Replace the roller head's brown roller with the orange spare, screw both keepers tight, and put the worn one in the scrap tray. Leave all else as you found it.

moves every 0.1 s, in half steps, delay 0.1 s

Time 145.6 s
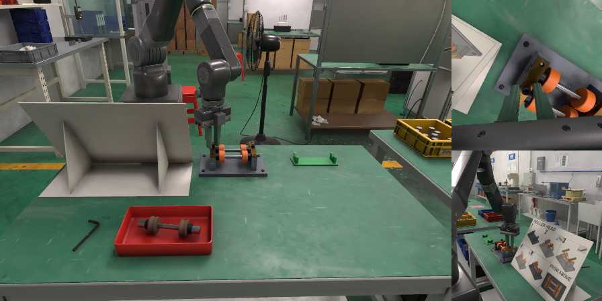C527 R498607461500600500572500569020e478470506

R498500501500398500500
R498498501500398500500
R497498502499398498500
R497498502499398498500
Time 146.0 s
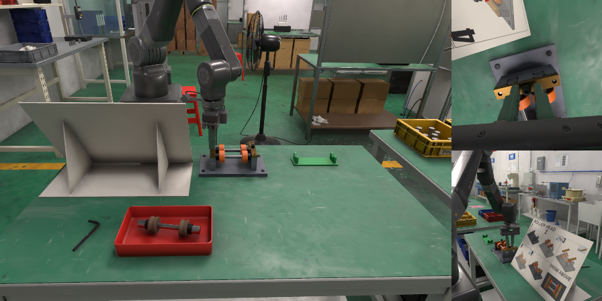C527 R498607461500600500493500600020e478470506

R498498501498400501500
R498498501498400501500
R500498503500398500500
R498498501500398500500
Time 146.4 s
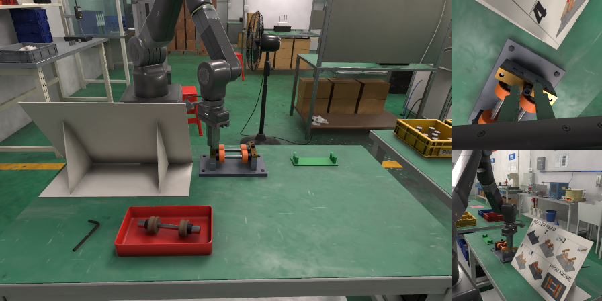C527 R498607461500600500425500566020e478470506

R498498501499406498500
R497498502499442498500
R497498502500480500500
hold
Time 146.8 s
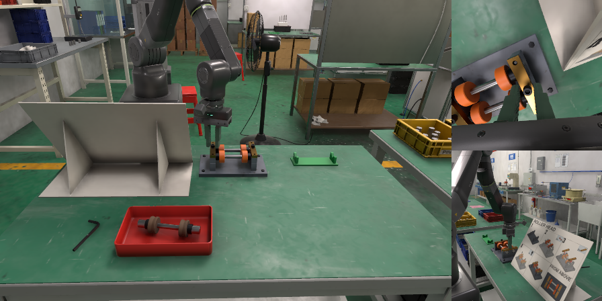C527 R498607461500600500404500527020e478470506

R498498501500500500480
hold
hold
hold
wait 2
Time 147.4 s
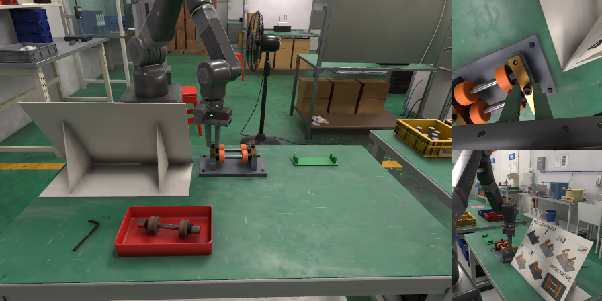C527 R498607461500600500404500527012e478470506

hold
hold
R500498500499544498500
R500498500499586498500
R500498500500600500500
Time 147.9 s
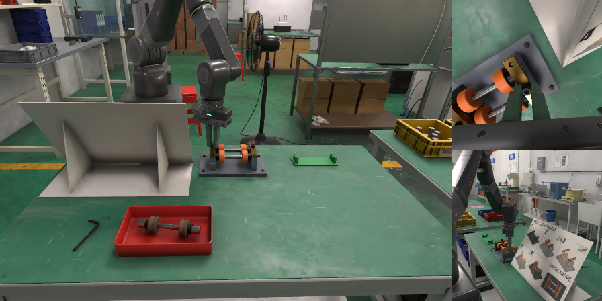C527 R498607461500600500417500555012e478470506

R500498500500602500500
R500498500499604498500
R498498501499602498500
R498498501500602500500
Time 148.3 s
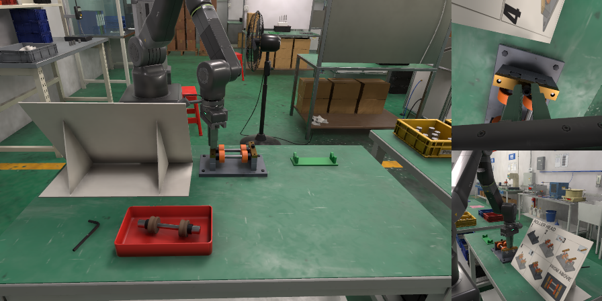C527 R498607461500600500479500598012e478470506

R500498503500602500500
R500498503500602500500
R500498503500602497500
R500498503500602497500
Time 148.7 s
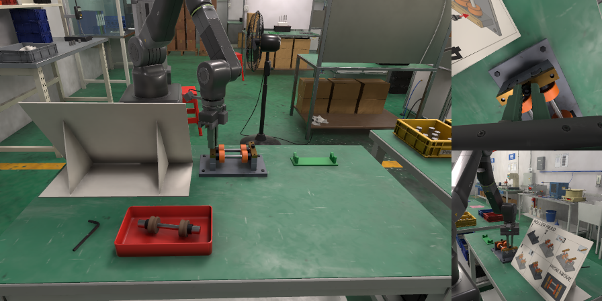C527 R498607461500600500554500584012e478470506

R498498501500602500500
R500498503500602500500
R500498503500600500500
R500498503502600499500
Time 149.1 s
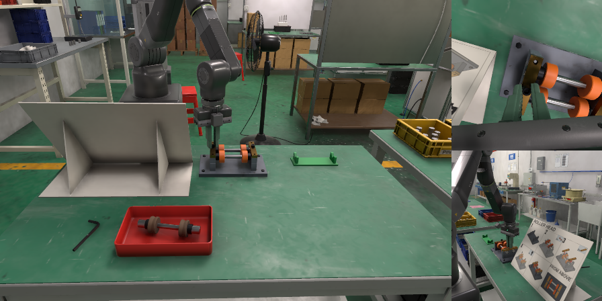C527 R498607461500600500597501523012e478470506

R500498503500602497500
R500498503499602498500
R500498503500602500500
R501500502502602499500
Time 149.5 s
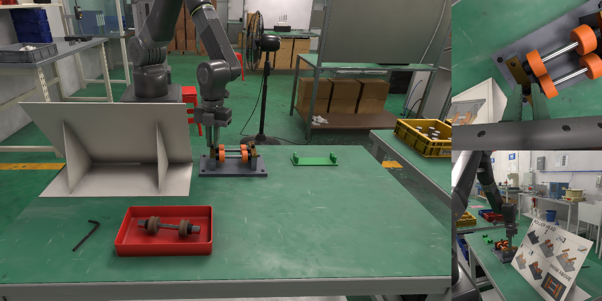C527 R498607461500600500586500448012e478470506

R501500502502602499500
R501498502499600498500
R501498502499600498500
R501498502499602498500
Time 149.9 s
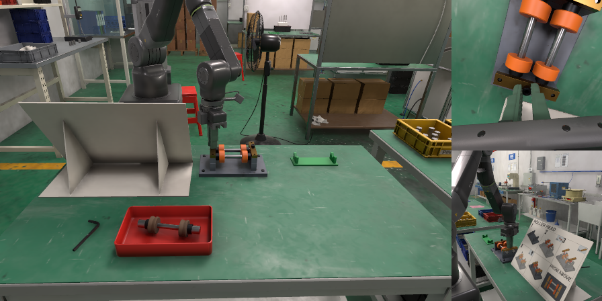C527 R498608461500600500525500403012e478470506

R501498502500602500500
R501498502500602500500
R501498502499594498514
R501498502499558498508
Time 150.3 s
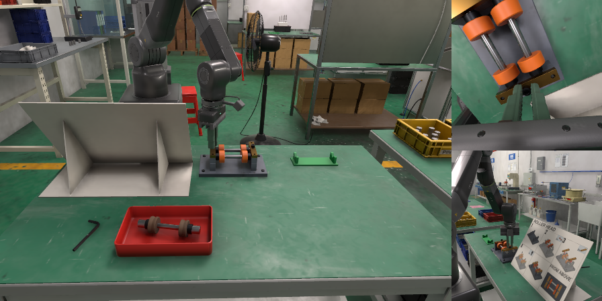C527 R498608461499600500452500412012e478470506

hold
hold
hold
hold
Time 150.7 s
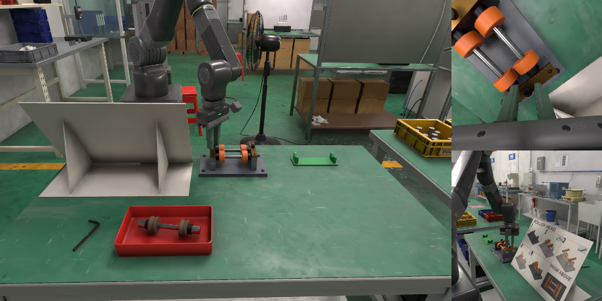C527 R498608461500600500445500417020e478470506

R497500502500494500500
R497500502500458500500
R497498502500418500500
R498498501500402500500
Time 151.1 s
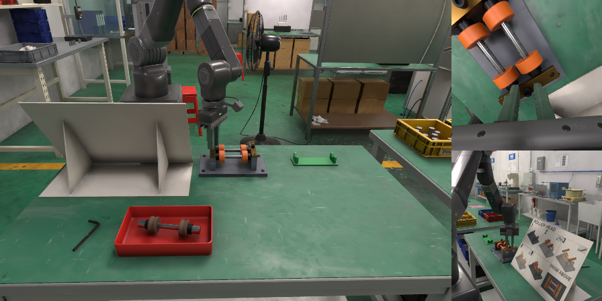C527 R498608461500600500474500404020e478470506

R498498501500400500500
R498498501500398500500
R497498502500398500500
R497498502500398500500
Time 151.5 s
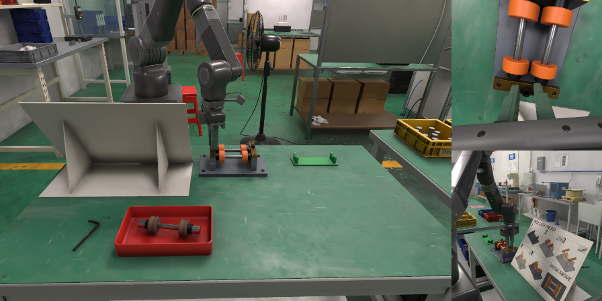C527 R498608461500600500548500412020e478470506

R498498501500398500500
R498498501500400500500
R498498501500400500500
R498498501500398500500
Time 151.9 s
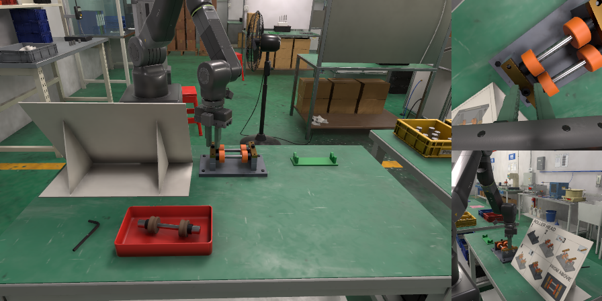C527 R498608461500600500596500471020e478470506

R497498502500398500500
R497498502500398500500
R498498501500398500500
R498498501500400500500
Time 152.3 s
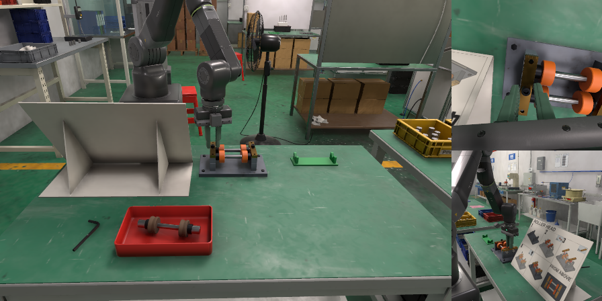C527 R498608461500600500589500547020e478470506

R498498501500400500500
R498498501500398500500
R497498502500398500500
R497500502500398500500
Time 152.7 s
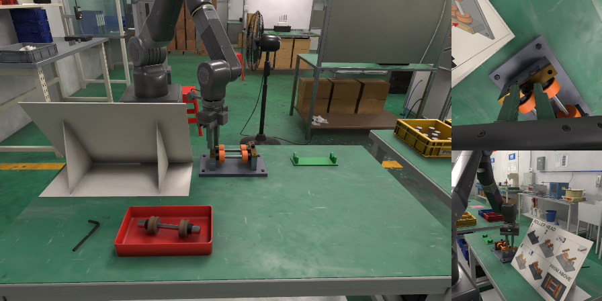C527 R498608461500600500531500595020e478470506

R498498501499398498500
R498498501499400498500
R498498501498400501500
R498498501498398501500
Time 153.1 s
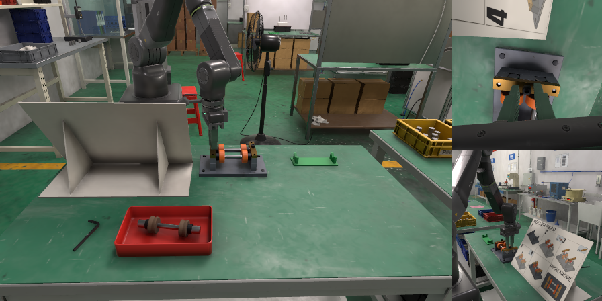C527 R498608461500600500456500590020e478470506

R498498501500398500500
R497498502500398500500
R497498502500406500500
R498498501499442498500
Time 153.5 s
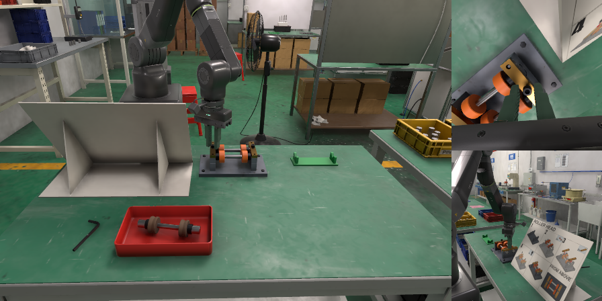C527 R498608461500600500406500535020e478470506

R498498501499480498500
hold
R497498502500500500480
hold
hold
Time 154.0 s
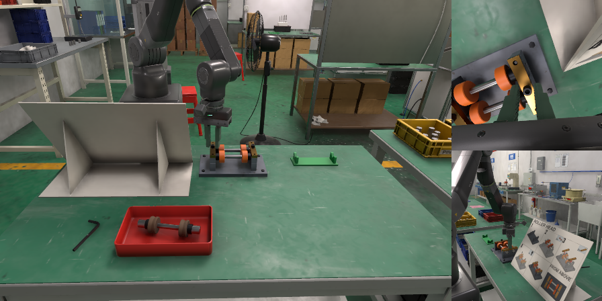C527 R498608461500600500404500526020e478470506

hold
hold
hold
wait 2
R500498500500544500500
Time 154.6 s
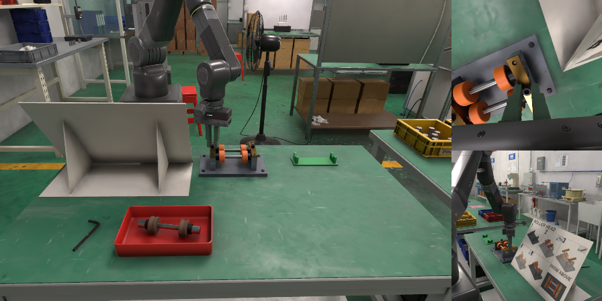C527 R498608461500600500404500527012e478470506

R500498500500586500500
R500498500500600500500
R500498500500602500500
R498498501500602500500
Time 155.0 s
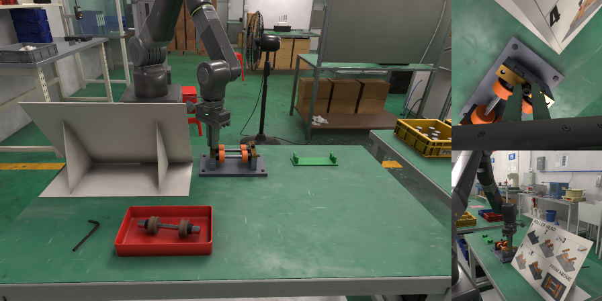C527 R498608461500600500444500583012e478470505

R498498501499602498500
R498498501499602498500
R500498503500602500500
R500498503500602500500
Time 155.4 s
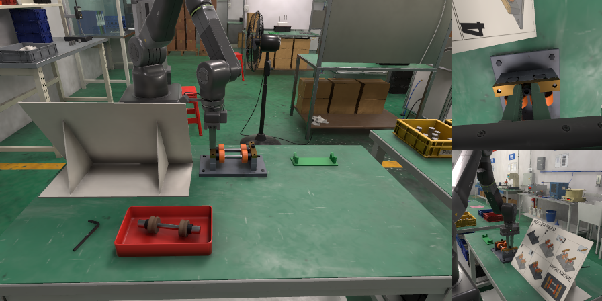C527 R498608461500600500518500598012e478470506

R500498503502602499500
R500498503502602499500
R498500501499600498500
R500498503499600498500
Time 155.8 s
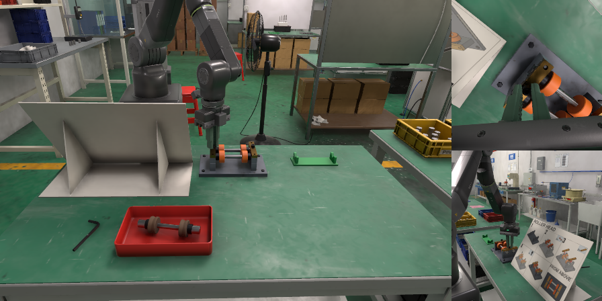C527 R498608461500600500581500558012e478470506

R500498503502602499500
R500498503502602499500
R500498503500602500500
R500498503500602500500
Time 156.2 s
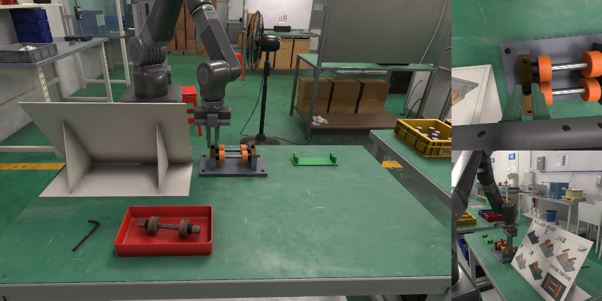C527 R498608461500600500599500484012e478470506

R500498503499600498500
R501500502500600497500
R501500502502602499500
R501498502500602500500
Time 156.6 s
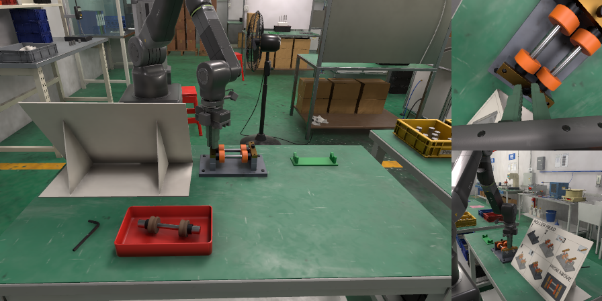C527 R498608461500600500560500420012e478470505

R501498502499602498500
R501498502499602498500
R501498502499600498500
R501498502499600498500
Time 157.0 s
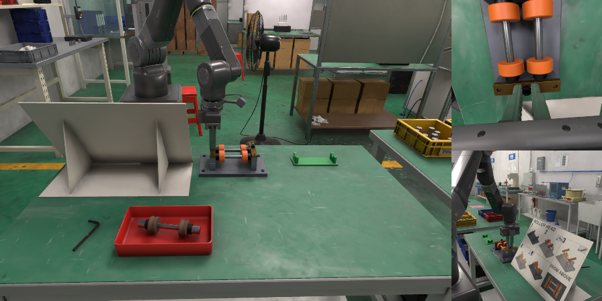C527 R498608461500600500487500401012e478470506

R501498502499594498514
R501498502500560500507
hold
R501498502499502498500
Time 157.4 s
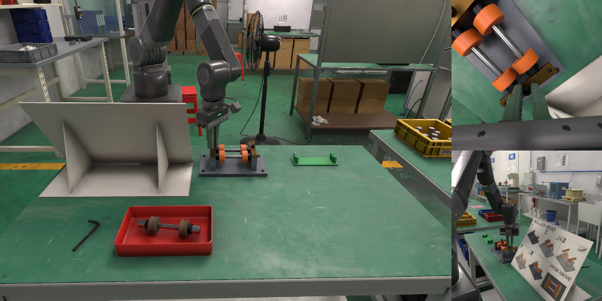C527 R498608461499600500444500417026e478470506

R498498501499492498500
R497498502500456500500
R497500502500418500500
R498500501500402500500
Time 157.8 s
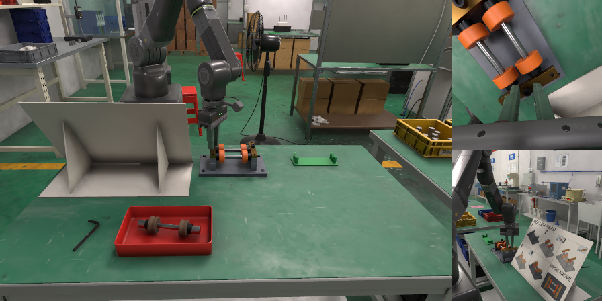C527 R498608461500600500474500404019e478470506

R498498501500400500500
R497498502500398500500
R497498502500398500500
R498498501500398500500
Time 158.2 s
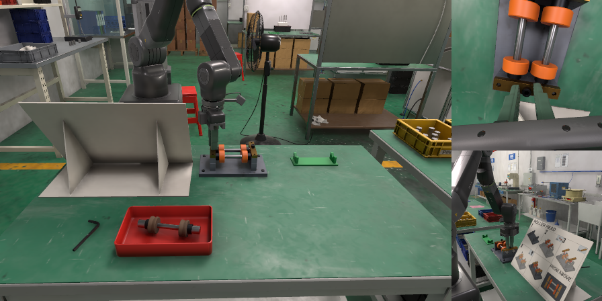C527 R498608461500600500548500412019e478470505

R498498501500398500500
R497498502500400500500
R497498502500400500500
R498498501500398500500
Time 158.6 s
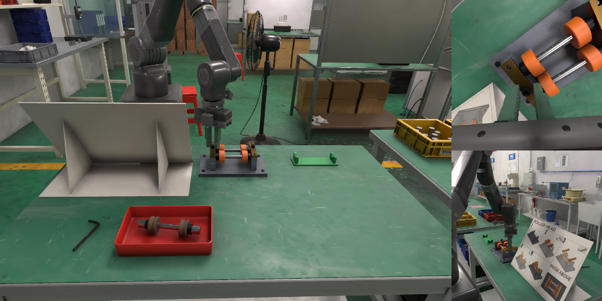C527 R498608461500600500596500471019e478470506

R498498501500398500500
R498498501500398500500
R498498501500398500500
R498498501500400500500
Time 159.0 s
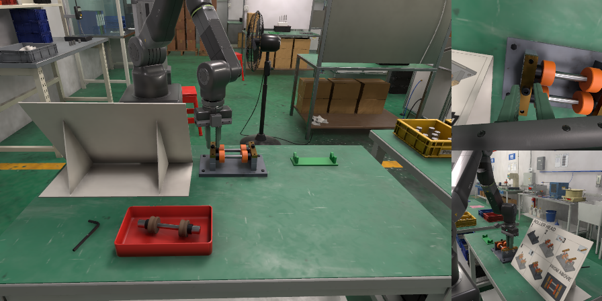C527 R498608461500600500589500546019e478470505

R497498502500400500500
R497498502500398500500
R498498501499398498500
R498498501499398498500
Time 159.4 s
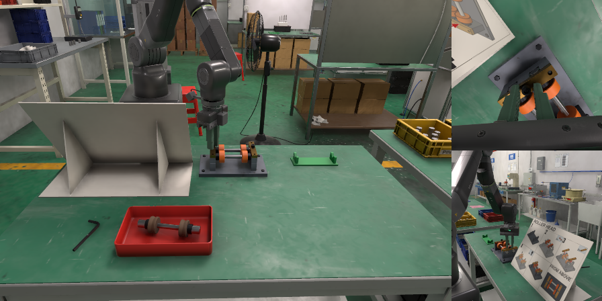C527 R498608461500600500531500595019e478470505

R498498501498398501500
R498498501498398501500
R497500502500400500500
R497498502500400500500
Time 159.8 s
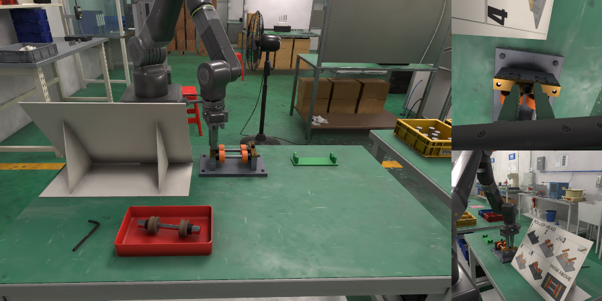C527 R498608461500600500456500590019e478470505

R498498501500398500500
R498498501500398500500
R498498501499406498500
R498498501499442498500
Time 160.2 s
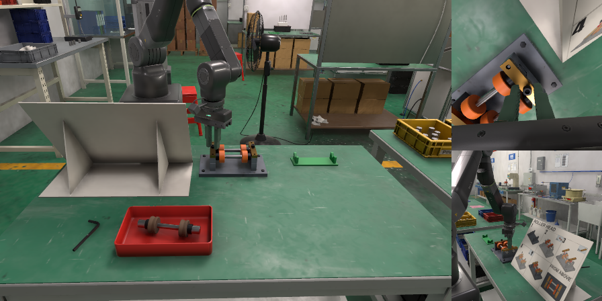C527 R498608461500600500406500535019e478470505

R497498502500480500500
hold
R498498501500500500481
hold
hold
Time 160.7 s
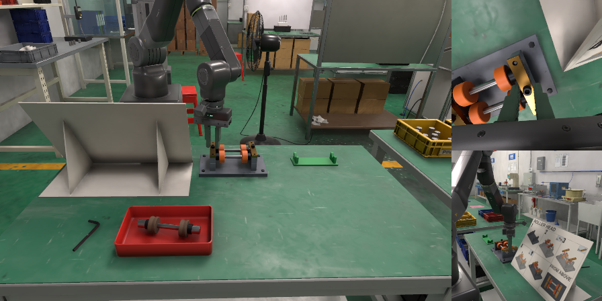C527 R498608461500600500404500527019e478470505

hold
hold
hold
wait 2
R501498502499544498500
